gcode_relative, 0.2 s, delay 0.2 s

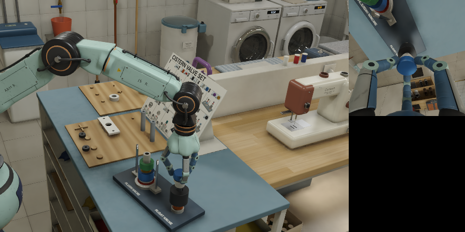R 528 -324 158, 0 0 -100, 74 -67 0, 37, tips 0 -26 146, 22 14 146, -23 14 146. Base. Camera 73 -1218 902, 37 79 -48, 92 -39 6

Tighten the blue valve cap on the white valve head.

G91 G1 X-0.4 Y0.0 Z0.0 A0.0 B-0.1 C-4.9 S22.5
